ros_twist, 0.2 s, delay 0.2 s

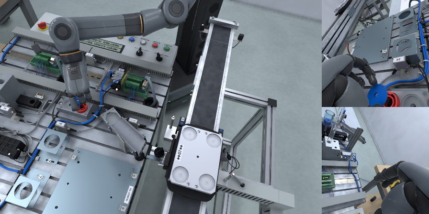R 606 3 1134, 0 0 -100, 100 0 0, 96, tips 17 -13 122, 29 106 123, 6 107 125, -18 107 121. L 701 418 867, 0 0 -100, -18 -98 0, 19, tips 17 -22 108, 26 -71 109, 6 -44 65, -13 -42 58. Camera 710 878 1514, -31 -42 -85, -87 49 8

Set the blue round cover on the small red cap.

right_twist: {linear: {x: 0.000, y: 0.000, z: 0.000}, angular: {x: 0.00, y: 0.00, z: 0.00}}
right_gripper: {position: 0.096}
right_thumb: {thumb_x: 0.000, thumb_y: 0.000, thumb_z: 0.000}
right_index: {index_x: 0.000, index_y: 0.000, index_z: 0.000}
right_middle: {middle_x: 0.000, middle_y: 0.000, middle_z: 0.000}
right_ring: {ring_x: 0.000, ring_y: 0.000, ring_z: 0.000}
left_twist: {linear: {x: 0.002, y: 0.001, z: -0.008}, angular: {x: 0.00, y: 0.00, z: 0.00}}
left_gripper: {position: 0.004}
left_thumb: {thumb_x: 0.000, thumb_y: 0.000, thumb_z: 0.000}
left_index: {index_x: 0.000, index_y: 0.000, index_z: 0.000}
left_middle: {middle_x: 0.000, middle_y: 0.000, middle_z: 0.000}
left_ring: {ring_x: 0.000, ring_y: 0.000, ring_z: 0.000}
